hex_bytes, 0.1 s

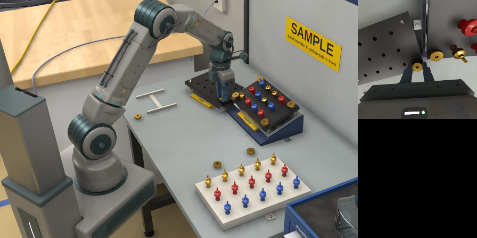R 92 919 1523, 0 100 0, 40 0 -92, 25. Base. Camera 1782, -4 55 83, 100 7 0

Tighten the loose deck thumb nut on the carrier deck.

800800800802803A9EFEE8008007FD
